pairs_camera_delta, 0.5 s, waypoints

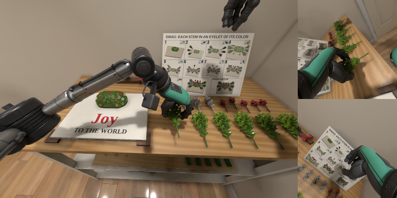R 254 -232 304, -1 66 75, -14 -75 65, 22, tips 15 29 125, 21 65 125, 4 66 125, -12 66 122, -28 68 109. L 91 57 360, 1 68 73, -100 0 1, 44, tips 15 -18 124, 24 -76 125, 7 -79 125, -10 -43 56, -22 -41 51. Base. Head 2 28. Camera 1167, -1 -72 -69

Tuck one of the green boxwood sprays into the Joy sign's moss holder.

R: position x=-1 y=+1 z=+0 thumb thumb_x=+0 thumb_y=+0 thumb_z=+0 index index_x=+0 index_y=+0 index_z=+1 middle middle_x=+0 middle_y=+0 middle_z=+0 ring ring_x=+0 ring_y=+0 ring_z=+0 little little_x=+0 little_y=+0 little_z=+0 | L: position x=-67 y=-3 z=+3 rotation rx=+1.0 ry=-16.7 rz=-12.8 grip=-14 thumb thumb_x=+1 thumb_y=-17 thumb_z=-3 index index_x=-1 index_y=+7 index_z=-1 middle middle_x=+0 middle_y=+9 middle_z=-2 ring ring_x=+0 ring_y=+0 ring_z=+0 little little_x=+0 little_y=+0 little_z=+0 | base forward=+0 left=+0 turn_left=+0.0
